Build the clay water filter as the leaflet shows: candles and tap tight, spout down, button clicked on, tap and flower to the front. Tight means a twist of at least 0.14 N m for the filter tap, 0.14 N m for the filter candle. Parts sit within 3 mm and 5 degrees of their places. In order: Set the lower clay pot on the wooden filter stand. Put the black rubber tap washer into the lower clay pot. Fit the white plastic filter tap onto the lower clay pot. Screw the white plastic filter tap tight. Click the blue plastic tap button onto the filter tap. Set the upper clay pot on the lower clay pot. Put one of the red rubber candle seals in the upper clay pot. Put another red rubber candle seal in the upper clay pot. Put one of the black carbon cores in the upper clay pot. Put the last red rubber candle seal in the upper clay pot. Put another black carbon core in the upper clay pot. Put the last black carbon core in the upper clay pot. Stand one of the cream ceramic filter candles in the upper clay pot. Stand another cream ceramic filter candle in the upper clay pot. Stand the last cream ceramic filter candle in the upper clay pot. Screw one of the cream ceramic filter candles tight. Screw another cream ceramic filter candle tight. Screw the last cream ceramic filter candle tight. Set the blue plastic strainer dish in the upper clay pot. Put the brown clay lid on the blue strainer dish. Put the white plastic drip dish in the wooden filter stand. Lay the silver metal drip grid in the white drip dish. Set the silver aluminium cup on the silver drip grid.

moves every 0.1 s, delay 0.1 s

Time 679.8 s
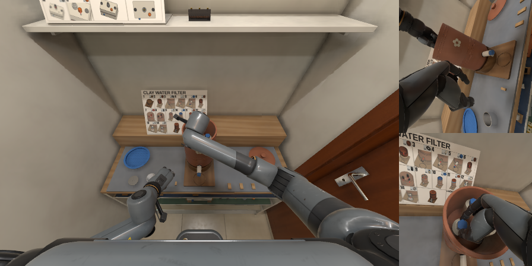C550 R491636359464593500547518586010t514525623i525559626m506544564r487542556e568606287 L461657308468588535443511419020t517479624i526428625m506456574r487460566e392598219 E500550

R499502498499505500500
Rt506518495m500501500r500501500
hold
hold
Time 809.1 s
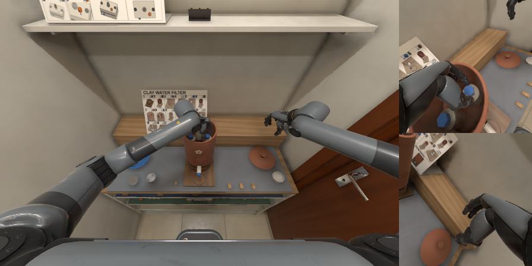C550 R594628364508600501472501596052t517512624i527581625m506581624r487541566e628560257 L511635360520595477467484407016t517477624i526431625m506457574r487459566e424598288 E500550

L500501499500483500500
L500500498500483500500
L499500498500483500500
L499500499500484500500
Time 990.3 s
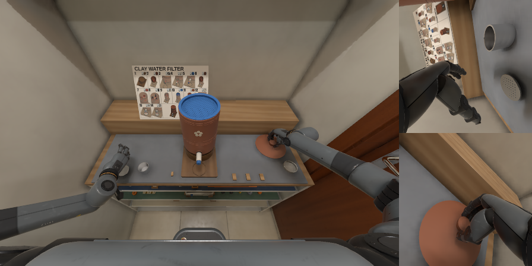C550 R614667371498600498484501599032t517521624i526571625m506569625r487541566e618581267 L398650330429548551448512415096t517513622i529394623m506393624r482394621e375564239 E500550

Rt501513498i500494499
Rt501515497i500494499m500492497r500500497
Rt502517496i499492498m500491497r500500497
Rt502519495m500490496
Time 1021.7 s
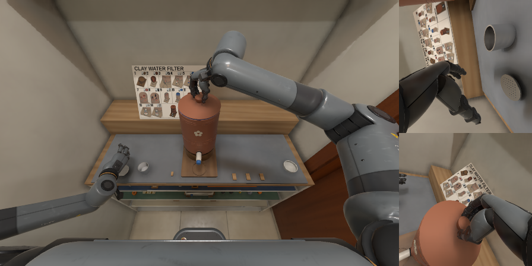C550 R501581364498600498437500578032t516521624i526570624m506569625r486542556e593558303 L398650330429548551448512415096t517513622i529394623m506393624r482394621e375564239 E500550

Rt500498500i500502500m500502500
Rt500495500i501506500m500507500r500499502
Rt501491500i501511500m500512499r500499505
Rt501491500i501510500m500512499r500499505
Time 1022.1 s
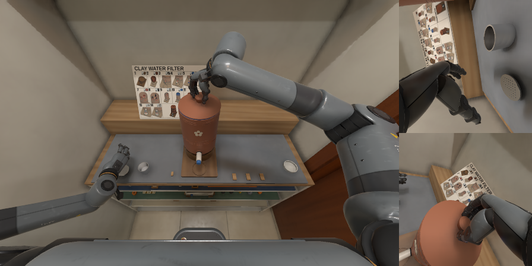C550 R501581364498600498437501577040t516518624i526575625m506574625r487542557e594559303 L398650330429548551448512415096t517513622i529394623m506393624r482394621e375564239 E500550

Rm500507499r500499505
Rr500499505
Rr500499505
hold
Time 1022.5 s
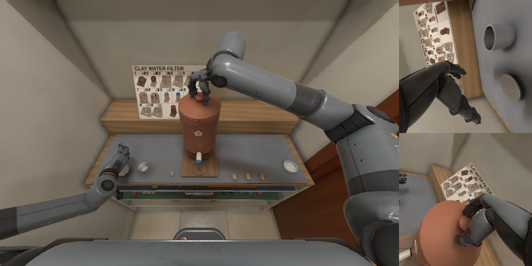C550 R501581364498600498437501577056t517510624i527583625m506583624r487540564e594559303 L398650330429548551448512415096t517513622i529394623m506393624r482394621e375564239 E500550

hold
Rt500501500
hold
hold
hold
hold
R500500500
hold
hold
hold
R500500500
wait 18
R500498500
R500495500
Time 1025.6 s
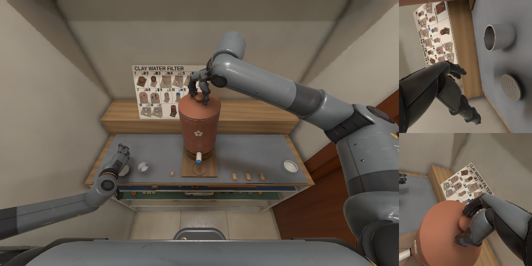C550 R501581364498600498437501577056t517510624i527583625m506583624r487540566e593558303 L398650330429548551448512415096t517513622i529394623m506393624r482394621e375564239 E500550

R500491500
R501488500
R504485499500501500500
R509484499501502499500
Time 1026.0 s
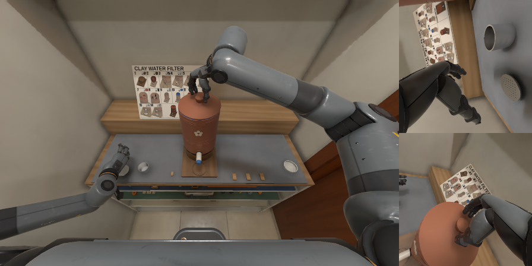C550 R501577364498600498437501578056t517510624i527583625m506583624r487540566e593556303 L398650330429548551448512415096t517513622i529394623m506393624r482394621e375564239 E500550

R517485499502504497500
R524487498502507496500
R533492496503508496500
R540498495503509495500
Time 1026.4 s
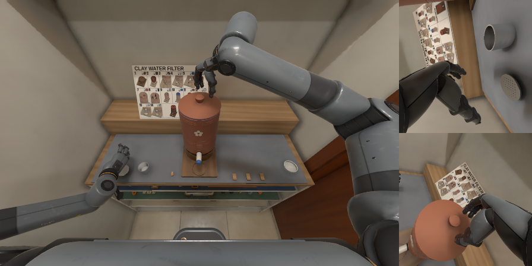C550 R510571364502600501443501582056t517510624i527583625m506583624r487540566e599553300 L398650330429548551448512415096t517513622i529394623m506393624r482394621e375564239 E500550

R544505495503509494500e526494479
R545509496504508494500
R546512496504507494500
R546515495503506494500
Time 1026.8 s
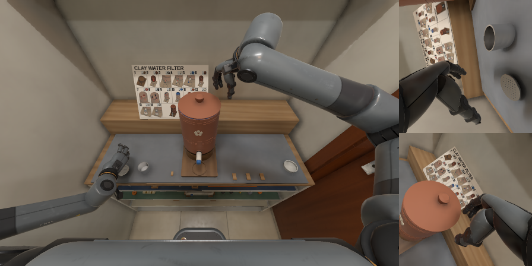C550 R530573362511599506454499589056t517510624i527583625m506583624r487540566e611551289 L398649330429548551448512415096t517513622i529394623m506393624r482394621e375563239 E500550

R547517495503506494500
R548518495503506494500
R547518495503505494500
R546518495503505494500e517490467
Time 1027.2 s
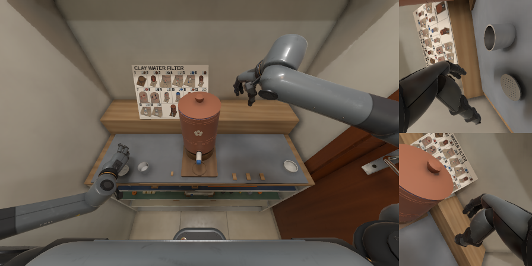C550 R551580360520597510463498593056t517510624i527583625m506583624r487540566e621550275 L398649330429548551448512415096t517513622i529394623m506393624r482394621e375564239 E500550

R545521495504505493500e515487467
R543524494504504492500
R540527492504502491500
R537529490504500491500
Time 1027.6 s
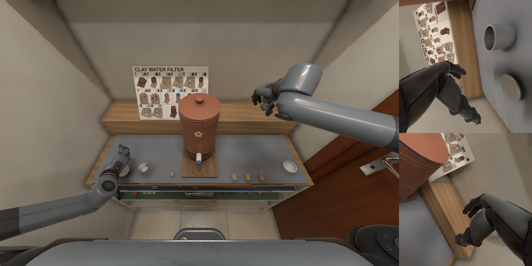C550 R571592358532594514468496595056t517510624i527583625m506583624r487540566e627546261 L398651330429548551448512415096t517513622i529394623m506393624r482394621e375565239 E500550

R536532488505500490500
R535533488505500490500
R534535488504499490500
R533536488504499490500
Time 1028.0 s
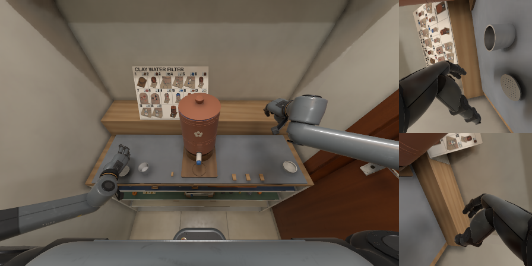C550 R587606354545587521467494594056t517510624i527583625m506583624r487540566e629543251 L398651330429548551448512415096t517513622i529394623m506393624r482394621e375565239 E500550

R533535489505498490500
R531533489505497490500
R529531488505497491500
R527530488505496491500
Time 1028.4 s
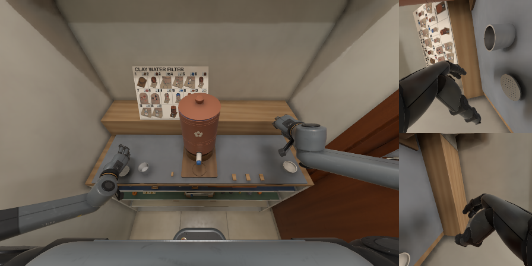C550 R602621349557577529463492593056t517510624i527583625m506583624r487540566e630544246 L398651330429548551448512415096t517513622i529394623m506393624r482394621e375565239 E500550

R524529488505494492500
R522529488505493493500
R521529488505493492500e501509496
R521528489505493492500
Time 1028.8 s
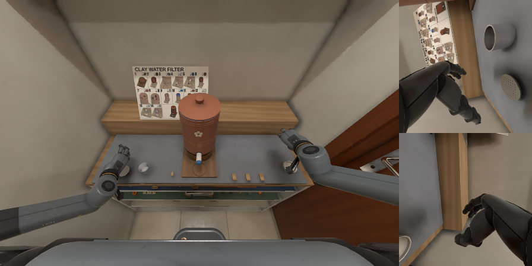C550 R613633344562567540454490588056t517510624i527583625m506583624r487540566e630548244 L398651330429548551448512415096t517513622i529394623m506393624r482394621e375565239 E500550

R521527489505494493500
R520527489504494494500
R516523490503494494500
R513518492503495495500
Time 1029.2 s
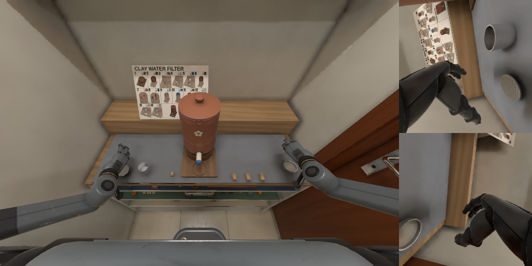C550 R622644340565557550445490583056t517510624i527583625m506583624r487540566e631554242 L398650330429548551448512415096t517513622i529394623m506393624r482394621e375564239 E500550

R509512495502497497500
R505508497501499498500
hold
hold
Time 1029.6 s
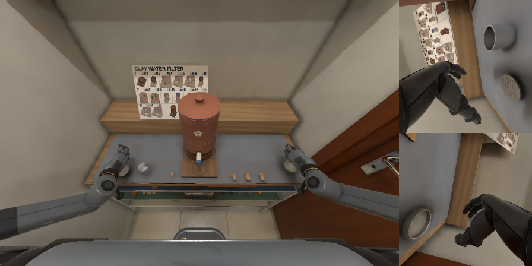C550 R626649338565553555441490580056t517510624i527583625m506583624r487540566e630557242 L398650330429548551448512415096t517513622i529394623m506393624r482394621e375564239 E500550

hold
hold
hold
hold
hold
R500500500
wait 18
Rt500497500i500503501m500495499
Rt500490501i501511502m500480490
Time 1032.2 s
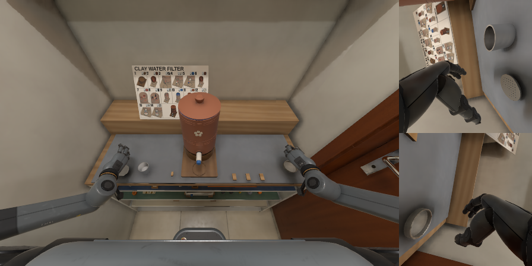C550 R626649338565553554441490580056t517510624i527584625m506583624r487540566e630557242 L398650330429548551448512415096t517513622i529394623m506393624r482394621e375564239 E500550

Rt500482500i502517500m500467473
Rt500482498i502516498m500467459
Rt500486497i501511497m500482465
Rm500493478
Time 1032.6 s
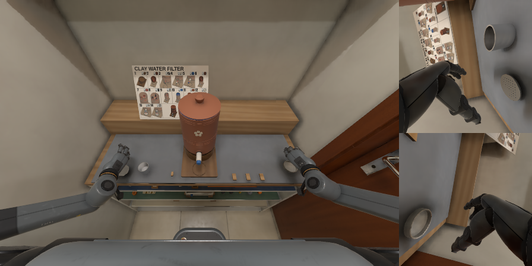C550 R626649338565553554441490580066t517491623i529603624m506545585r487540566e630557242 L398650330429548551448512415096t517513622i529394623m506393624r482394621e375564239 E500550

hold
Rt500499500i500501500m500499496
hold
hold
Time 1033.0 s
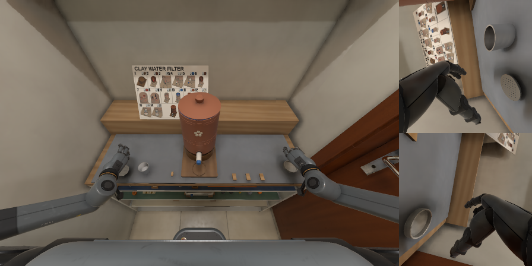C550 R626649338565553554441490580071t517487622i529605623m506544575r487540566e630557242 L398650330429548551448512415096t517513622i529394623m506393624r482394621e375564239 E500550

hold
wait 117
R501502500t500504501i499493501
R501505499
R502510498501499499500
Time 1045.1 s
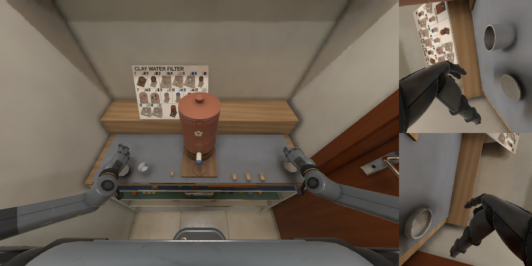C550 R626650338565553554441490580065t517490623i528599625m506544575r487540566e630558242 L398650330429548551448512415096t517513622i529394623m506393624r482394621e375564239 E500550

R503514498t500504501i500498501
R504518497501500499500
R504520496
R503521496501500499500
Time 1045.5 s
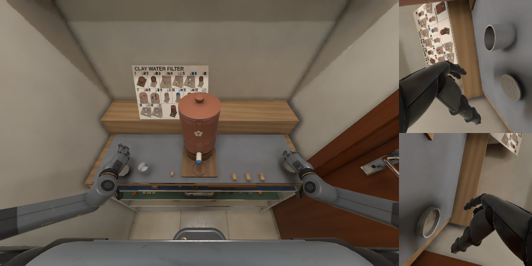C550 R628658336566551556441490580060t517494624i528598625m506544575r487540566e630564242 L398650330429548551448512415096t517513622i529394623m506393624r482394621e375564239 E500550

R503521497501500499500
R502520498501500499500i500501500
R502517498
R502514498500500499500
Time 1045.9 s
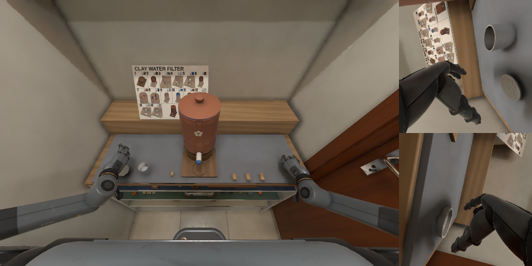C550 R629666335566549557440489580060t517494624i528599625m506544575r487540566e628572242 L398650330429548551448512415096t517513622i529394623m506393624r482394621e375564239 E500550

R501511498
R500507499
R501504500
hold
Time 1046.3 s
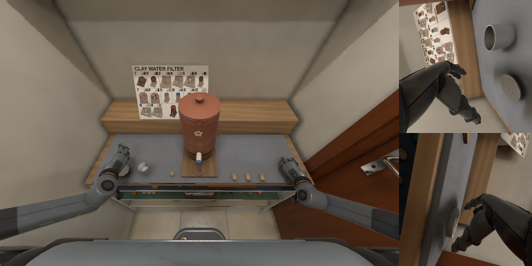C550 R629670335567548557440490579060t517494624i528599625m506544575r487540566e627575242 L398650330429548551448512415096t517513622i529394623m506393624r482394621e375564239 E500550

hold
hold
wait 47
R500502499
R500504499
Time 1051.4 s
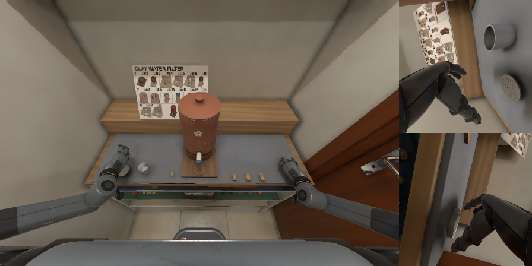C550 R629670335567548556440490579060t517494624i528599625m506544575r487540566e627576243 L398650330429548551448512415096t517513622i529394623m506393624r482394621e375564239 E500550

R500506500
R500506500
R499506500
R500505500
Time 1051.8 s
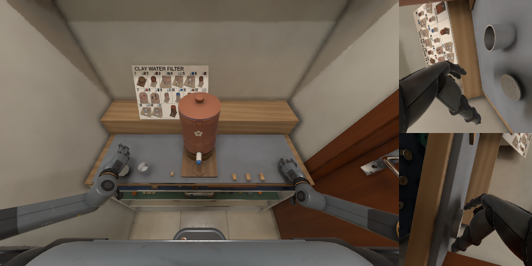C550 R629673335567548557440490580060t517494624i528599625m506544575r487540566e626578243 L398650330429548551448512415096t517513622i529394623m506393624r482394621e375564239 E500550

R500503500
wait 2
R500500499t500502500i500499500
Rt500505500i500497500
hold
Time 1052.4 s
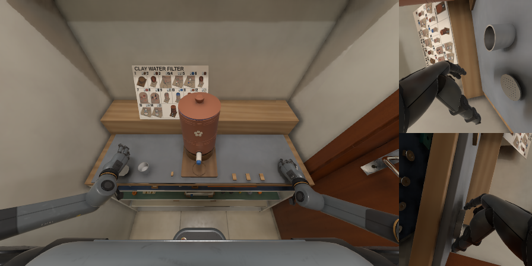C550 R629674335567548556440490580059t517495624i528598626m506544575r487540566e626578243 L398650330429548551448512415096t517513622i529394623m506393624r482394621e375564239 E500550

Rt500504500i500497500
Rt500504500i500497500
Rt500504500
Rt500504500i500497500
Rt500504500
Rt500504500i500498500
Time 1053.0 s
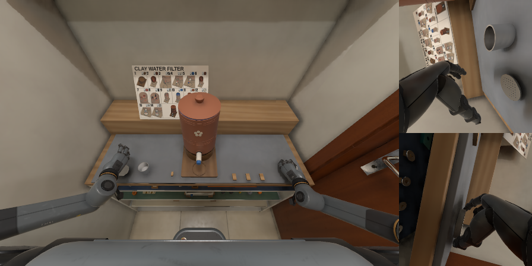C550 R629674335567549556440490580048t517503624i528592626m506544575r487540566e626578243 L398650330429548551448512415096t517513622i529394623m506393624r482394621e375564239 E500550

Ri500498500
Rt500503500i500497500
Rt500502500i500499500
Rt500509500i500492500m500500497r500500498
Rt500516499i499485500r500500497
Rt501518499i499483500m500500497
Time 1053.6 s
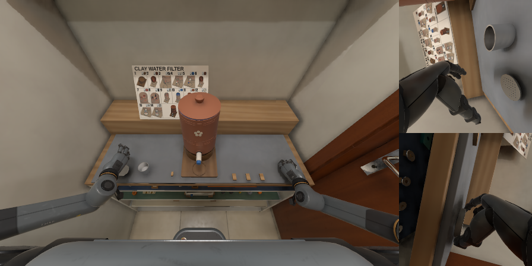C550 R629674335567549556440490580043t517507624i527590625m506544574r487540566e626578243 L398650330429548551448512415096t517513622i529394623m506393624r482394621e375564239 E500550

Rt502519499i499482500m500500497r500500497
Ri498481499m500500497r500500497
Rm500500497
Rm500500497r500500497
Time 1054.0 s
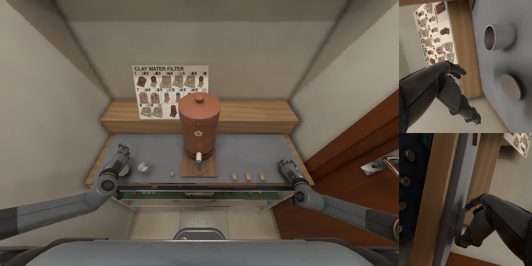C550 R629674335567549556440490579042t516508624i527589625m506544570r487540562e626578243 L398650330429548551448512415096t517513622i529394623m506393624r482394621e375564239 E500550

hold
Rm500500497r500501497
hold
Rm500500497r500501498
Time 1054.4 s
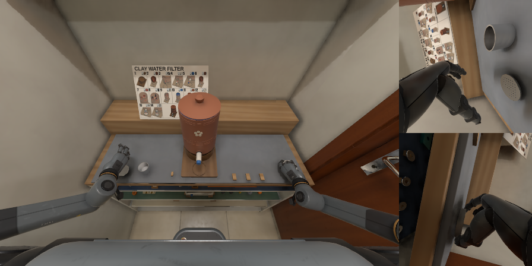C550 R629674335567549556440490579042t516508624i527589625m506544567r487541559e626578243 L398650330429548551448512415096t517513622i529394623m506393624r482394621e375564239 E500550

hold
R500500500
Rt503519499m500501499r500501499
hold
hold
